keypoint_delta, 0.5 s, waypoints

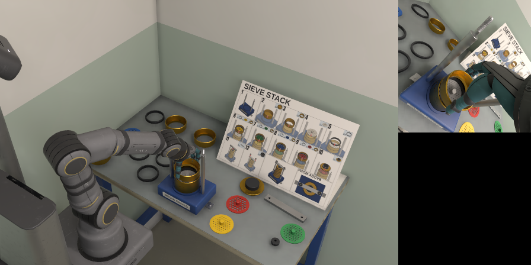R -27 1080 1084, 0 100 0, 57 0 82, 78, tips 12 -9 104, 18 82 105, 3 82 105. Base. Camera 1207, 1 65 76, 100 -1 0

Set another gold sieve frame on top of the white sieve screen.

R500508500509500512491500488t501527503i500482501m501489499 B500500500
